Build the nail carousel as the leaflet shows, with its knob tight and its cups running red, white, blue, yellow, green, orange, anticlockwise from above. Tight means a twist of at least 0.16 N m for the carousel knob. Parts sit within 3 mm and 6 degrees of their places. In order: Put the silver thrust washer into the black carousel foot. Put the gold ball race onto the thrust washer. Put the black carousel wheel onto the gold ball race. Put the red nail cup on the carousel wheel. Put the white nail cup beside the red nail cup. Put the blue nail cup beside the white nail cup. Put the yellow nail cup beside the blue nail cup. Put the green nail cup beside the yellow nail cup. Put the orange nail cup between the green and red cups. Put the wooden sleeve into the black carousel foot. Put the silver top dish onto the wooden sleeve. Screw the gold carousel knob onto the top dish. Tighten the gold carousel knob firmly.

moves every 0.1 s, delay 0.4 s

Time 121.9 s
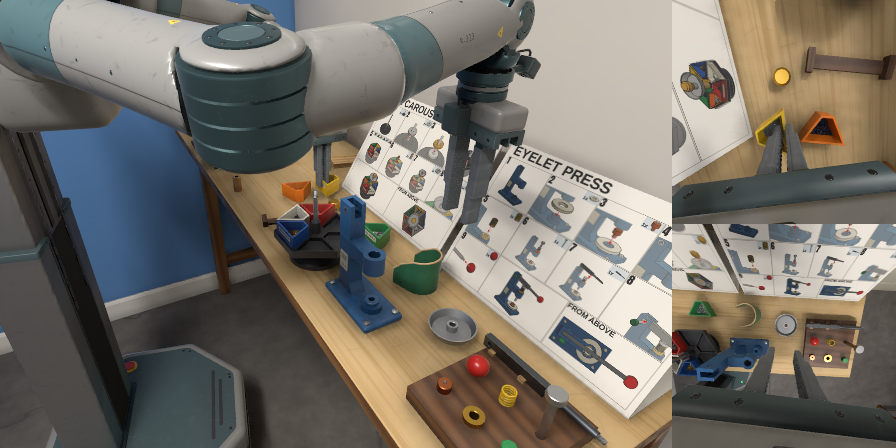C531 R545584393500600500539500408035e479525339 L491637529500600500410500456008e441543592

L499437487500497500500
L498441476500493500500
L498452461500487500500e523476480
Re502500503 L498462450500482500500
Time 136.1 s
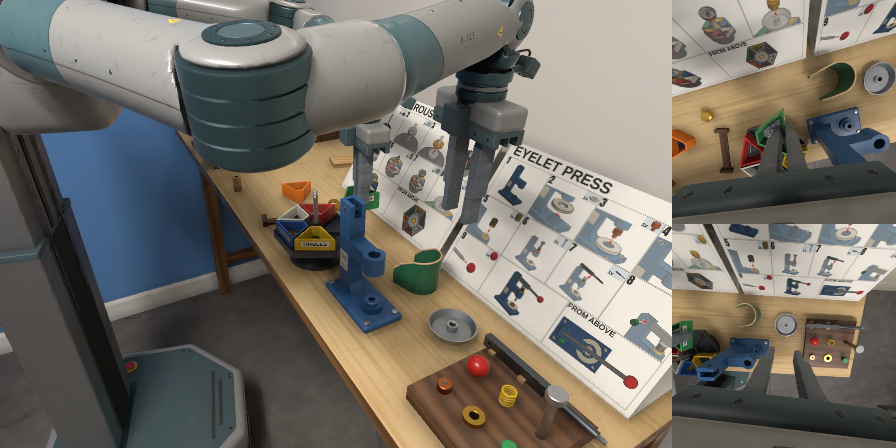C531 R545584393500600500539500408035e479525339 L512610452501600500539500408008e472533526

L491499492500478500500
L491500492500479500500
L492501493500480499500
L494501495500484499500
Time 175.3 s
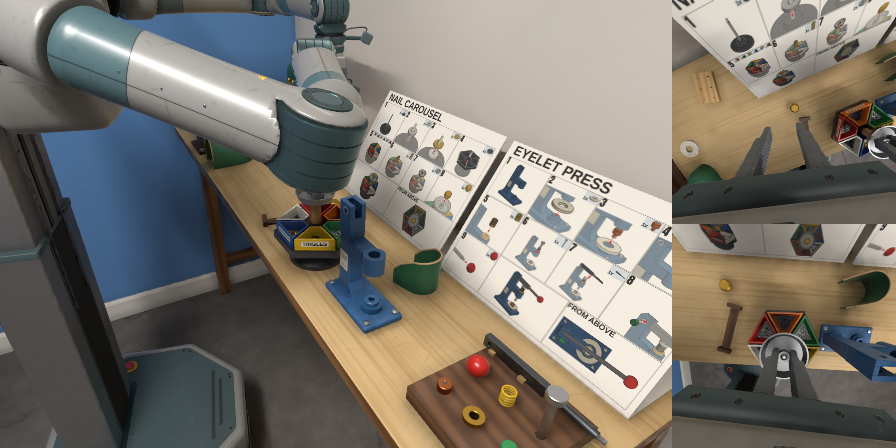C531 R489608454500600500540500408019e491545369 L497591516501600500523500403045e450522586

hold
hold
hold
R499499500500500500515
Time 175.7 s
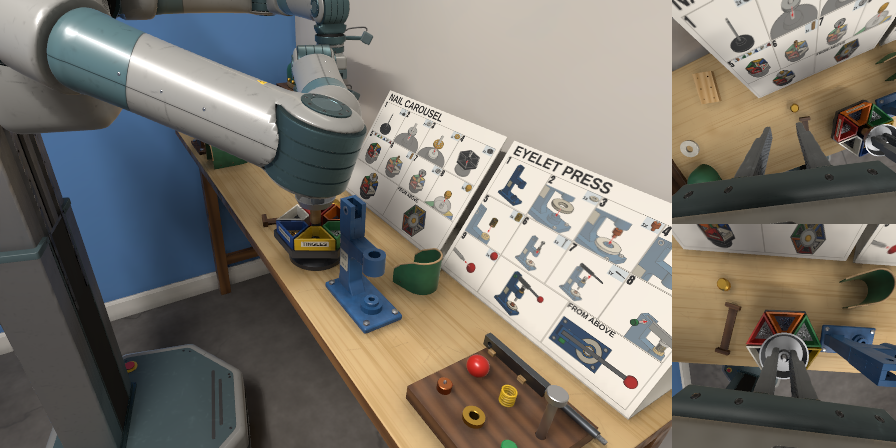C531 R489610454500600500540500408019e491547369 L497591516501600500523500403045e450522586

R499499500500500500513
hold
hold
hold
hold
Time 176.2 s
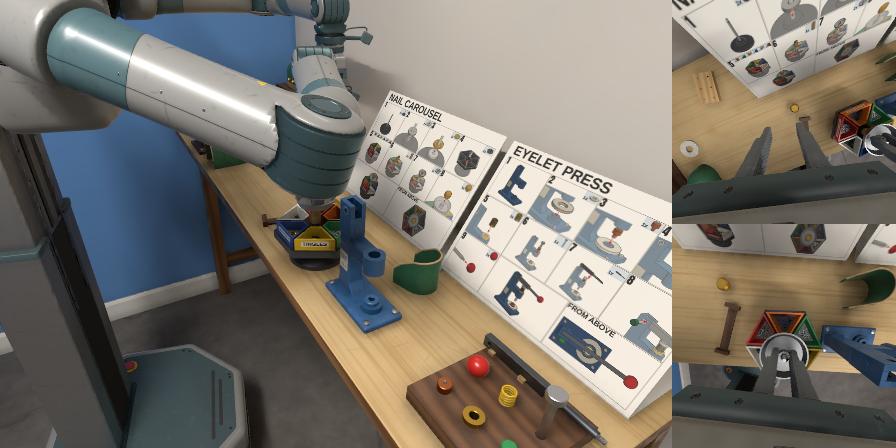C531 R489611454500600500540500408033e491547369 L497591516501600500523500403045e450522586

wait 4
R498495500
R498488500
R499476500
R502465499
R513457497
R527455493
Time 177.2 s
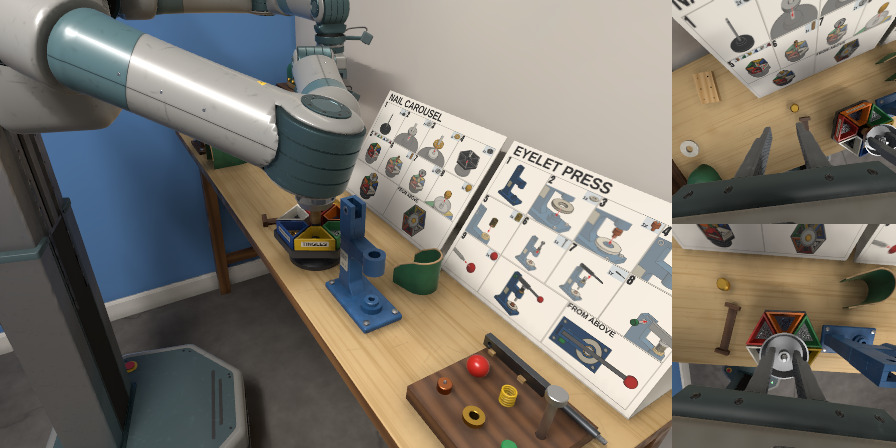C531 R489610454500600500540500408032e491547369 L497591516501600500523500403045e450522586

R543460489
R553467484e501473490
R558473477
R559477470
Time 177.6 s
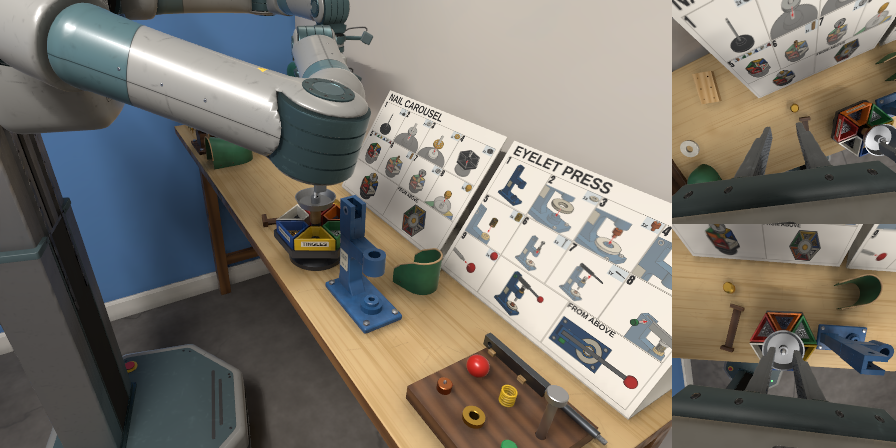C531 R490600453500600500540500408032e492542369 L497591516501600500523500403045e450522586

R554483461
R549487453
R542493446
R537496441500500499504
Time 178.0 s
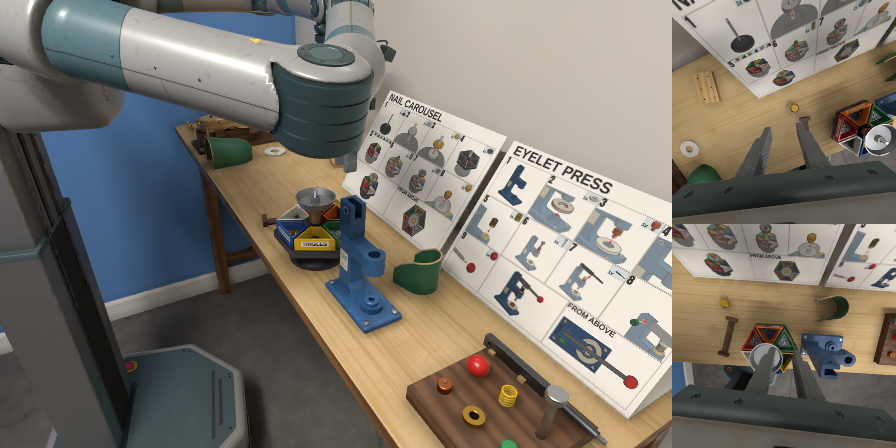C531 R507588448499600500540500408032e493532365 L497591516501600500523500403045e450521586

R533498438
R531499436500500499497
R530499437e484494472
R529500438
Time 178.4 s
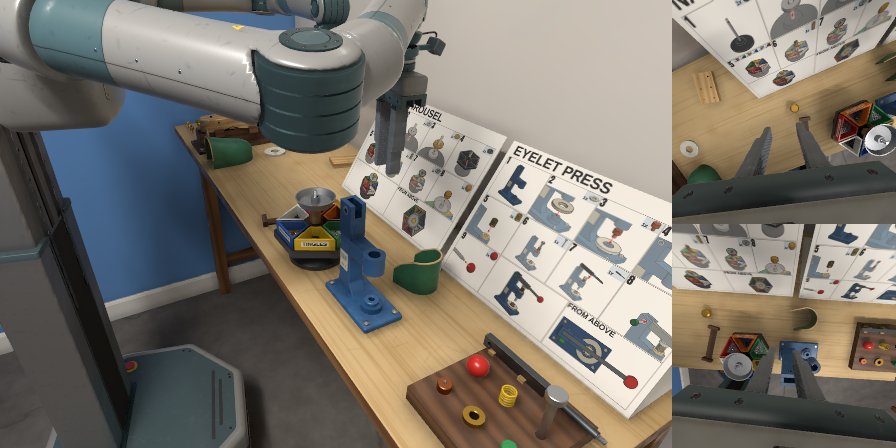C531 R525584434499600500540501408032e490528357 L497591516501600500523500403045e450521586

R525499446
R520498455
R514498468
R509498479499500499504
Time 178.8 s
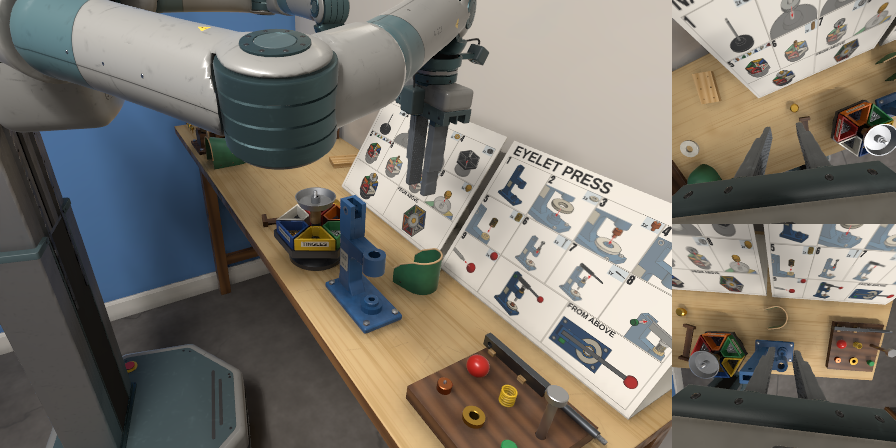C531 R536584412499600501540501408033e483527345 L497591515501600500523500403045e450521587

R504499489
R501498496499500499497
hold
hold
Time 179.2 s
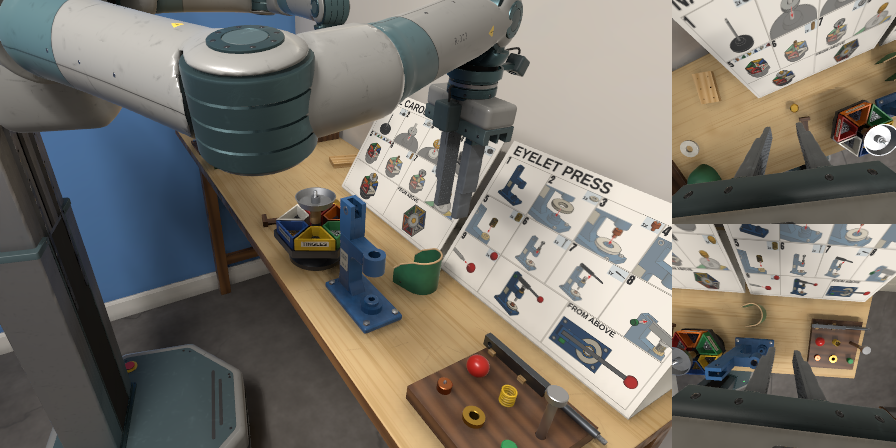C531 R544584395499600501540501408033e479526339 L497591515501600500523500403045e450522587

hold
hold
R499499501
hold
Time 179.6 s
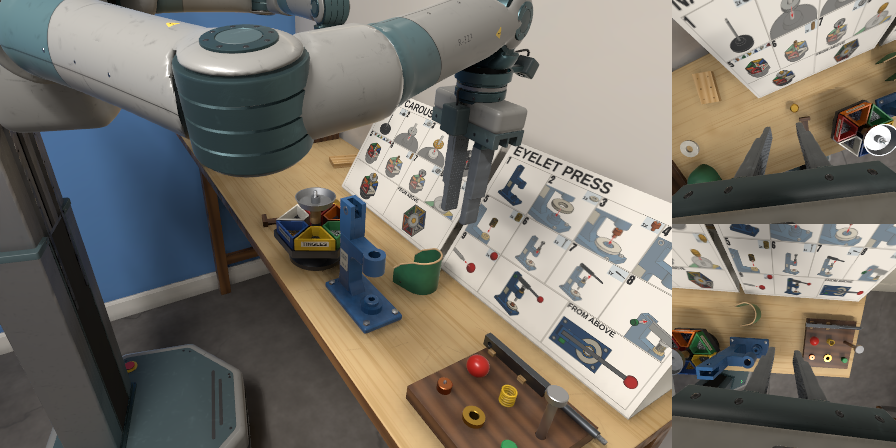C531 R545583392500600500540500408034e479526338 L497591515501600500523500403045e450521586

hold
hold
hold
R498498502
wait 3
L498501500500499500500
L499503500500497500500
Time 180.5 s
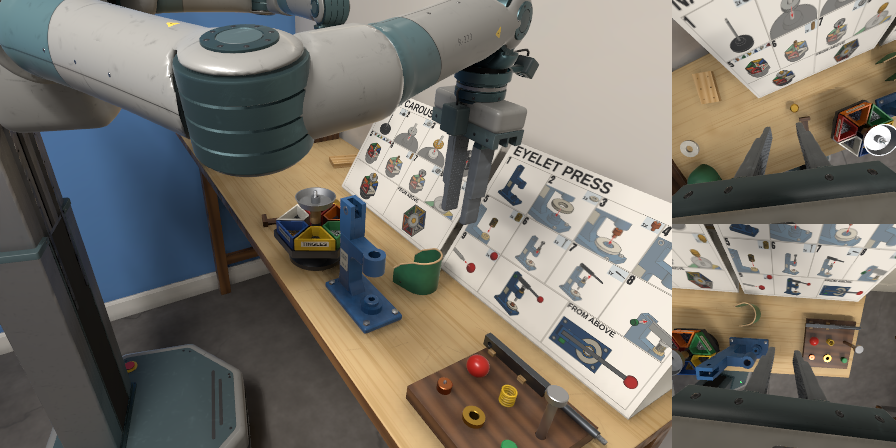C531 R545584392500600500540500408034e479526338 L497591515501600500523500403045e450521586

L499508498500493500500
L500512497500490500500
L500518495500486500500
L501522494500482500500
L501525493499479499500
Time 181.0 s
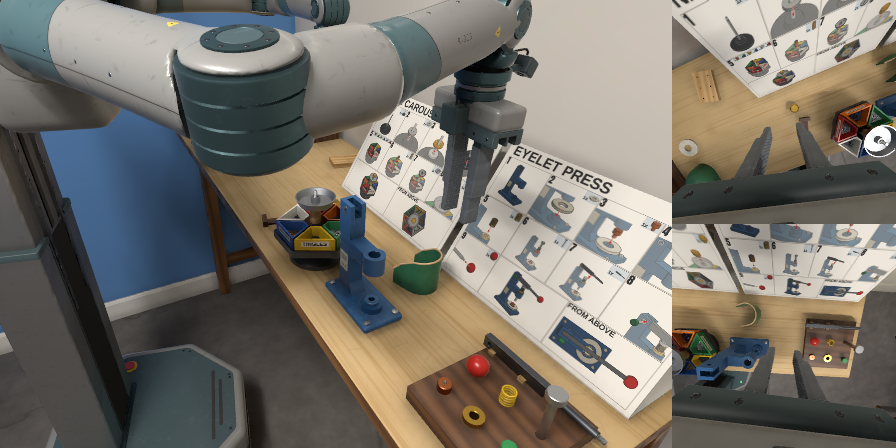C531 R545583393500600500540500408034e479526338 L497592515501600500526500403045e450522586

L501526493499478499500e504516492
L502527494500478499500
L501527494500478500500
L502528493500478500500
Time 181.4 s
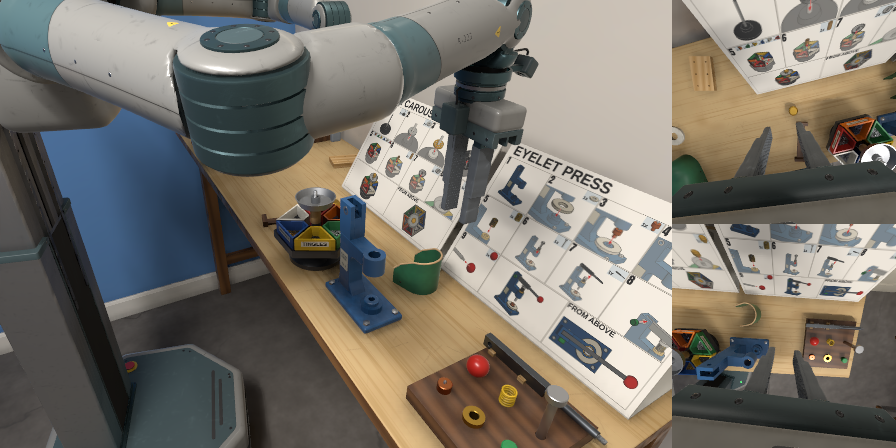C531 R545583393500600500540500408034e479526338 L497599513500600500544500410045e451527584

L501527492500478500500
L501527493500478499500
L500527493500478499500
L500526494499479499500
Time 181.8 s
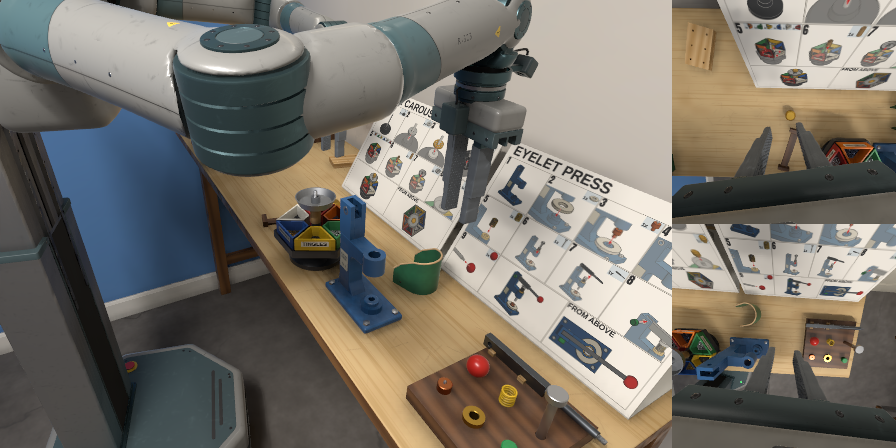C531 R545583393500600500540500408034e479526338 L498608511500600500564500423045e452531582

L500525494499481499500
L501525497500486499500e501515492
L500526498500492500500
L500528499500496500500
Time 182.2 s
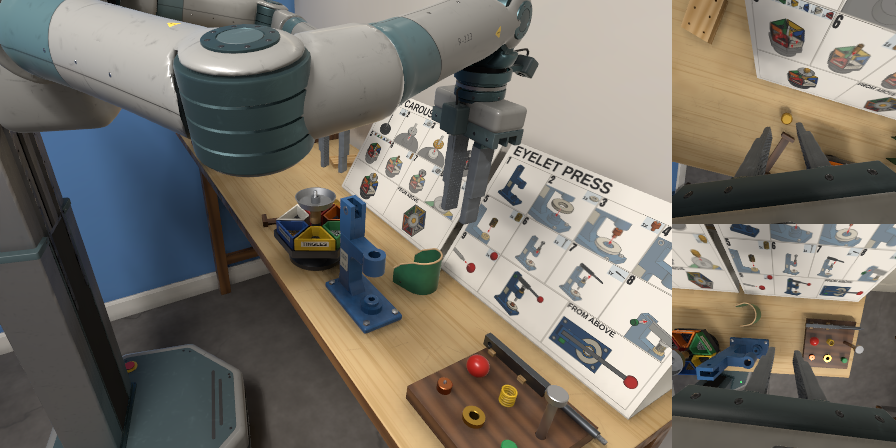C531 R545583393500600500540500408034e479526338 L499617508500600501581500442045e453538579

L499529499
L498525500
L499518501
L498510501
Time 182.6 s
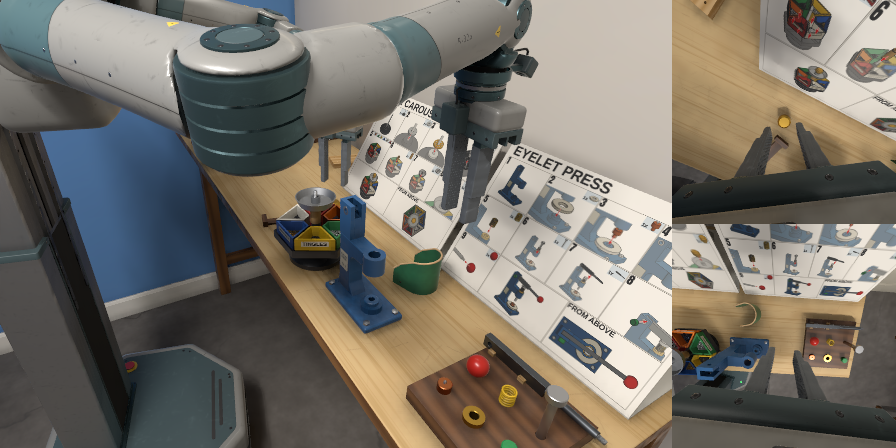C531 R545583393500600500540500408034e479526338 L499626507500600501589500455045e453544577

hold
hold
hold
L499502501
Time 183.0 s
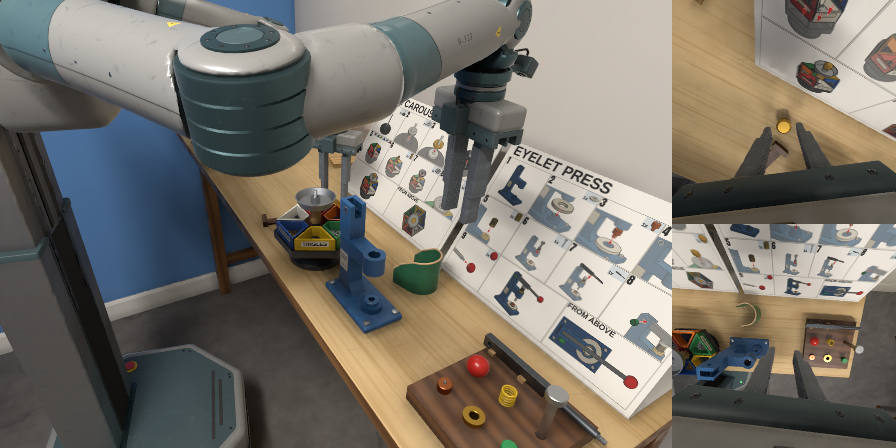C531 R545583393500600500540500408034e479526338 L499635507500600500590500456045e452549575

L499505500
L499509500
L499511500500500499503
L499513501
L498513501500500500496
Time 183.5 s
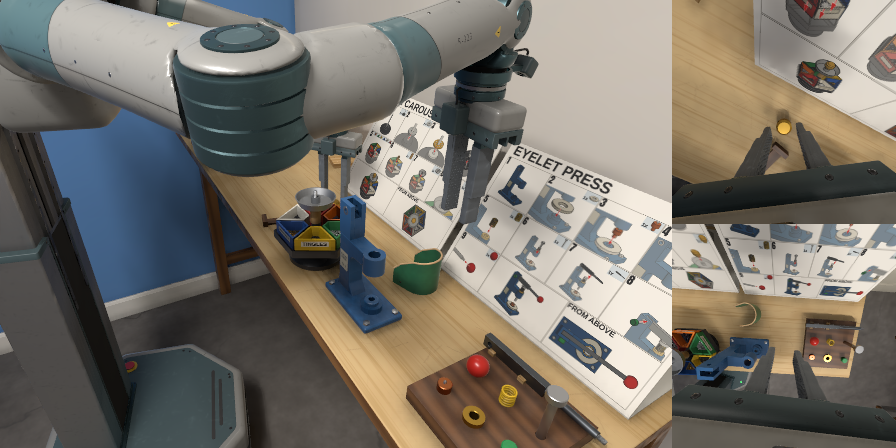C531 R545583393500600500540500408034e479526338 L499636507500600501590500456045e452550575

L499511501
L499509501
hold
hold
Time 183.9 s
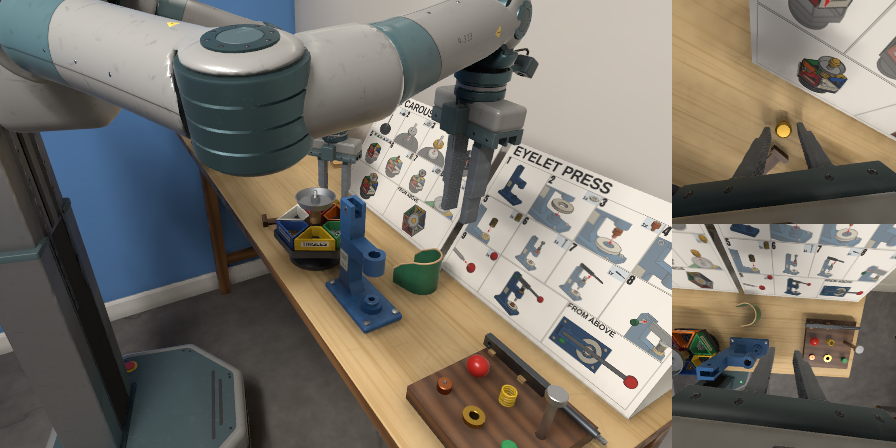C531 R545583393500600500540500408034e479526338 L499641506501600501590500456044e451553574

hold
L498500500500500500492
hold
hold
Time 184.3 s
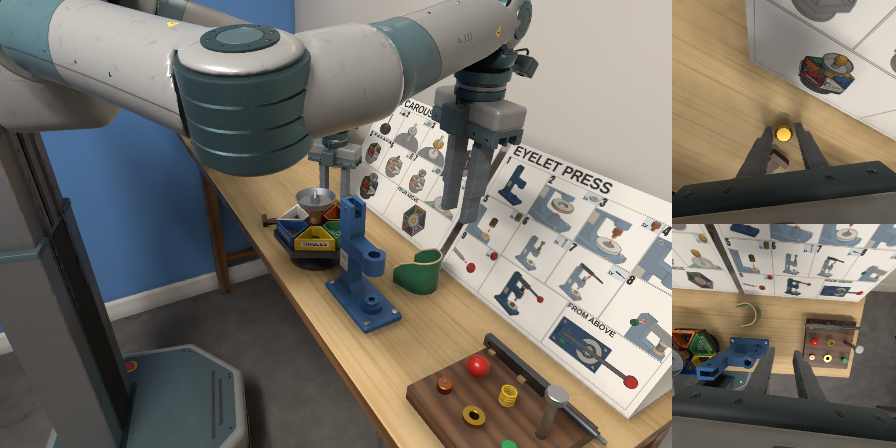C531 R545583393500600500540500408034e479526338 L499643507500600501590500456042e451554573

L499499501500500499492
hold
L499499501500500500492
hold
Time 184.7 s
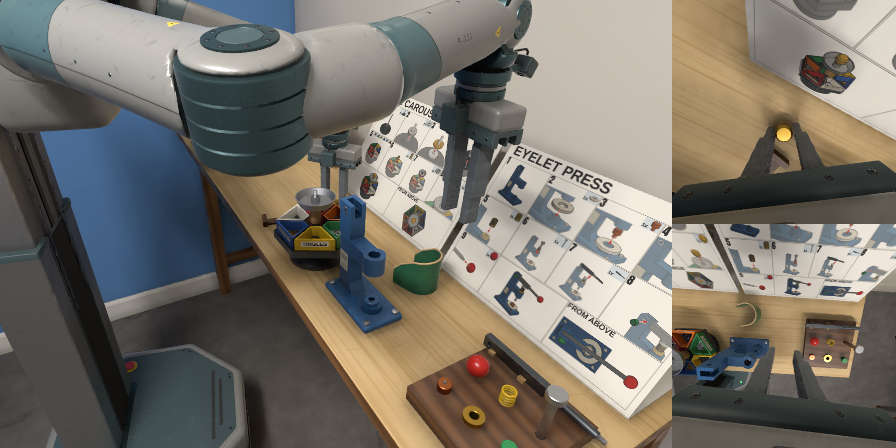C531 R545583393500600500540500408034e479526338 L499643507500600501590500456034e451554573

hold
hold
hold
L499494500e502495500
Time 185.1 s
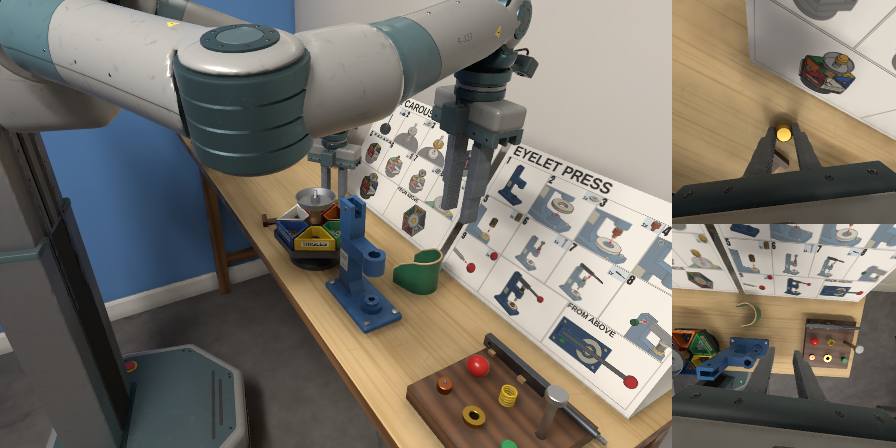C531 R545583393500600500540500408034e479526338 L499643507501600501590500456030e451554573

L499488500
L499476500
L499464500
L499450498e506473506
L497441494
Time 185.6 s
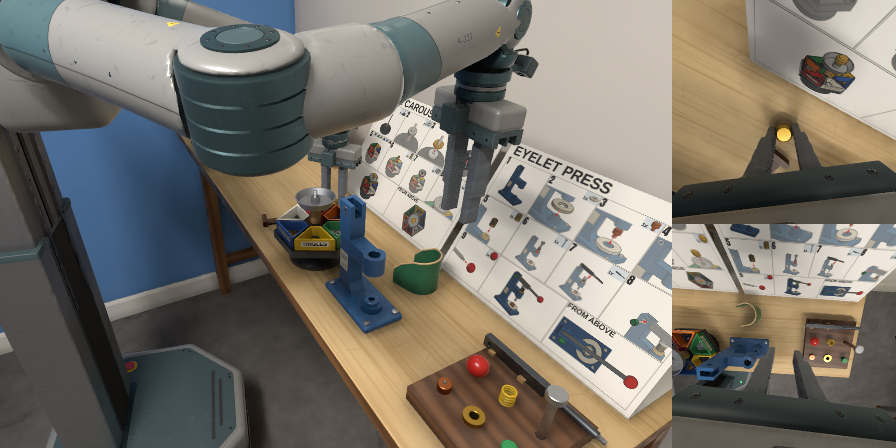C531 R545583393500600500540500408034e479526338 L499643507500600501590500456030e451554573

L496437484500497500500
L493440472500494500500
L490448458500490500500e521477476
L488455449500488500500
